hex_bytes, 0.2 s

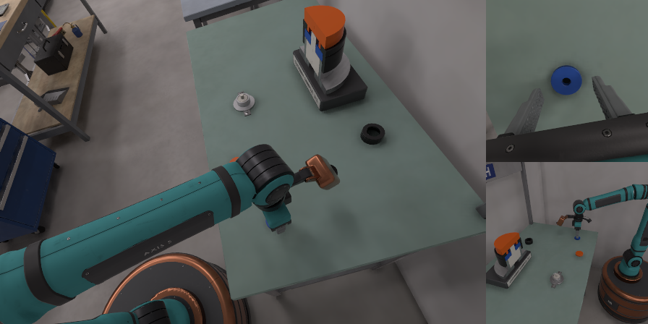R -37 591 192, -1 100 0, -38 0 93, 68. Base. Camera 635, -16 84 51, 98 19 0

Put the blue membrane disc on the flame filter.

80680080C7F27ED800625800800800
